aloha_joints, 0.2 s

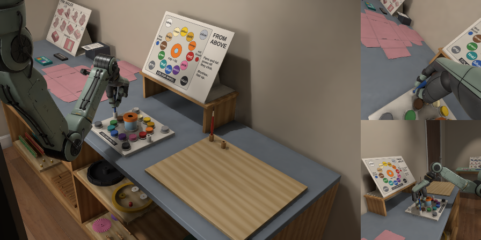R joints -74 16 109 6 -89 0, 192 559 90, -9 1 -100, 22 97 -1, 0, tips 19 45 148, 31 66 150, 8 59 148, -14 51 67. Torso joints 560. Base. Camera 554 -799 831, -5 86 -51, 100 7 2
[-1.292, 0.282, 1.902, 0.101, -1.554, 0.008, 0.00, 0.019, 0.045, 0.148, 0.031, 0.066, 0.150, 0.008, 0.059, 0.148, -0.014, 0.051, 0.067, 0.560, 0.000, 0.000, 0.000]

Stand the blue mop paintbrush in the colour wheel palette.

[-1.292, 0.282, 1.902, 0.101, -1.555, 0.008, 0.00, 0.020, 0.051, 0.146, 0.030, 0.060, 0.149, 0.008, 0.058, 0.148, -0.014, 0.051, 0.067, 0.559, 0.000, 0.000, 0.000]
